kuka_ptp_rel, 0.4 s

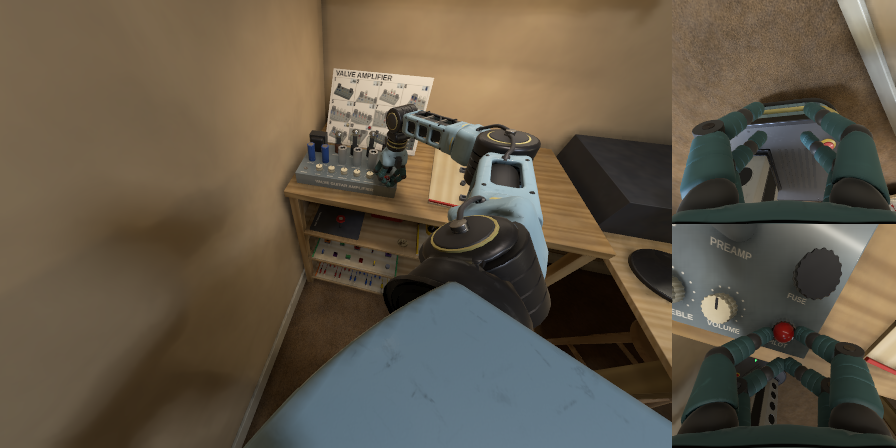R joints 47 83 -57 63 89 -80 109, 392 -640 888, -1 -1 -100, -64 -76 1, 19, tips 18 -18 130, 19 17 131, -19 5 126, -19 -5 126. L joints -1 30 -87 41 -151 13 50, 51 316 418, -10 0 -99, 98 -17 -10, 40, tips 19 28 131, 19 -28 131, -19 -28 131, -19 27 131. Torso joints 703. Base. Head -47 50. Camera 104 -57 1399, 44 -47 -77, -73 -68 0

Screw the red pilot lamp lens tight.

R: PTP_REL {A1 4.46, A2 -2.48, A3 -2.81, A4 -2.39, A5 -1.05, A6 -1.52, A7 38.49}
R: GRIP(4.2)
L: PTP_REL {A1 -0.16, A2 0.20, A3 0.31, A4 0.36, A5 -0.46, A6 0.14, A7 0.21}
L: GRIP(40.1)
